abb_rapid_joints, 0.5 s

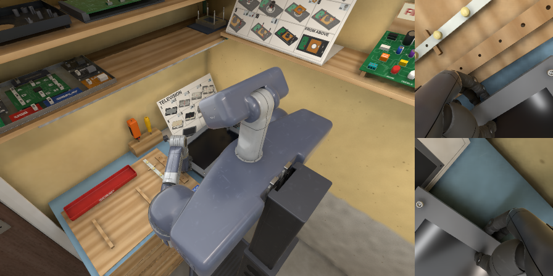R joints 66 62 -71 48 65 -87 65, 467 -478 859, -4 72 -69, 4 -69 -72, 4, tips 15 41 123, 23 62 125, 5 59 124, -10 43 56, -22 42 51. L joints -19 38 -34 69 26 -95 146, 445 -131 859, 5 -71 -70, 5 -70 71, 28, tips 15 -29 123, 23 -77 126, 6 -67 124, -10 -41 62, -21 -39 56. Torso joints 635. Base. Camera -152 334 1828, 49 -49 -72, -72 -70 -1
T_ROB_R: MoveAbsJ [66.3,61.7,-71.4,48.1,65.5,-87.5,64.7], vmax, fine, tool0;
T_ROB_R: g_MoveTo 4.2;
T_ROB_R: Set_thumb [15.1,41.0,123.2];
T_ROB_R: Set_index [23.3,61.8,124.5];
T_ROB_R: Set_middle [5.1,58.6,124.4];
T_ROB_R: Set_ring [-9.9,43.4,55.7];
T_ROB_R: Set_little [-21.8,41.9,50.6];
T_ROB_L: MoveAbsJ [-18.6,38.2,-34.4,69.3,25.5,-94.6,146.0], vmax, fine, tool0;
T_ROB_L: g_MoveTo 28.3;
T_ROB_L: Set_thumb [15.1,-29.0,123.1];
T_ROB_L: Set_index [23.4,-77.5,125.7];
T_ROB_L: Set_middle [5.8,-67.1,124.3];
T_ROB_L: Set_ring [-10.2,-40.6,62.3];
T_ROB_L: Set_little [-20.9,-39.5,56.0];
Set_torso [634.7];
Set_base [0.0,0.0,0.0];

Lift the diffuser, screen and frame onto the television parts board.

T_ROB_R: MoveAbsJ [66.3,61.8,-71.5,48.1,65.2,-87.4,64.7], vmax, fine, tool0;
T_ROB_R: g_MoveTo 0.0;
T_ROB_R: Set_thumb [17.9,60.9,114.0];
T_ROB_R: Set_index [22.3,53.8,122.3];
T_ROB_R: Set_middle [5.0,46.1,117.9];
T_ROB_R: Set_ring [-10.0,43.6,55.6];
T_ROB_R: Set_little [-21.4,41.9,50.6];
T_ROB_L: MoveAbsJ [-18.7,38.2,-34.4,69.1,25.9,-94.0,145.8], vmax, fine, tool0;
T_ROB_L: g_MoveTo 24.5;
T_ROB_L: Set_thumb [15.0,-29.5,123.0];
T_ROB_L: Set_index [23.1,-71.7,124.8];
T_ROB_L: Set_middle [5.8,-67.0,124.4];
T_ROB_L: Set_ring [-10.3,-40.3,62.3];
T_ROB_L: Set_little [-21.0,-39.7,56.5];
